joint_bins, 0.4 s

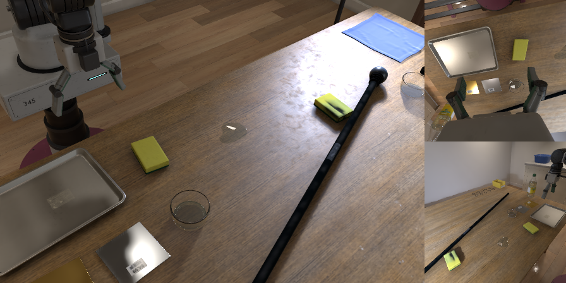R joints 9 4 116 0 90 -9, 529 -81 261, 0 0 -100, 0 100 0, 126. Torso joints 230. Base. Camera 1187 -326 829, -51 47 -72, 64 77 6

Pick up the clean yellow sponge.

119 133 142 128 128 143 241 128 128 128 128
